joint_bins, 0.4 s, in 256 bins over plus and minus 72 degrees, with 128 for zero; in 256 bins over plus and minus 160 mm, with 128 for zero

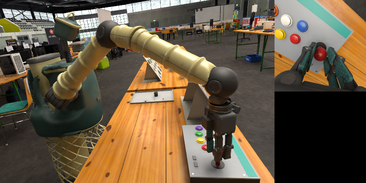R joints 130 10 -31 66 19 -66 125, 858 -582 114, 0 0 -100, 33 -94 0, 31. Torso joints 454. Base. Camera 728 -1064 515, -21 92 -34, 98 17 -13

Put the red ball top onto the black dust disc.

128 128 128 128 128 127 128 99 128 128 128 128
